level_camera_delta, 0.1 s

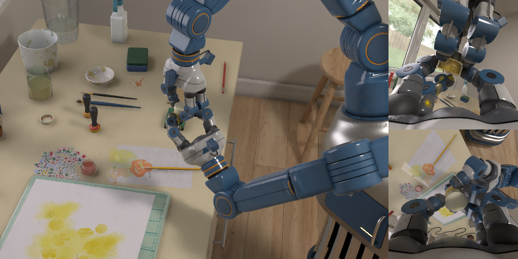R 12 867 1166, -3 100 -2, 68 1 -73, 25, tips 0 -23 115, 19 24 117, -16 26 117. L 21 904 1166, -53 -60 60, 84 -27 47, 17, tips 0 21 113, 19 -30 119, -15 -9 110. Camera 1142, 3 63 78, 100 -5 0

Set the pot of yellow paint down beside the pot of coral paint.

R501499501500509500485t500517490i493484492m503481491 L499501499500499500485t500486492i495525488m500500500
